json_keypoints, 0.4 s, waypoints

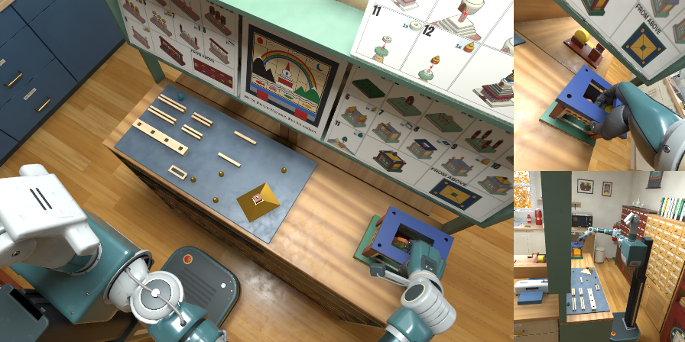R 465 -581 169, 8 1 -100, 100 6 8, 28, tips 15 25 124, 23 68 125, 6 68 125, -10 42 56, -22 42 51. Base. Camera 183 -367 1027, 30 26 -92, 57 -82 -5
{"arm": {"points": [455.6, -582.3, 288.6, 441.4, -582.5, 167.1, 489.0, -579.8, 170.9], "thumb": [14.9, 24.8, 124.0], "index": [23.1, 67.5, 125.1], "middle": [6.2, 67.9, 124.9], "ring": [-10.0, 42.4, 56.1], "little": [-21.9, 42.0, 51.0]}, "base": [0.0, 0.0, 0.000]}

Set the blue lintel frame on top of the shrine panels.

{"arm": {"points": [455.9, -581.9, 284.5, 449.6, -581.9, 163.6, 482.1, -580.0, 166.3], "thumb": [16.3, 34.9, 121.9], "index": [22.1, 61.5, 123.4], "middle": [6.0, 62.8, 123.1], "ring": [-10.5, 42.0, 56.6], "little": [-21.6, 42.1, 50.8]}}
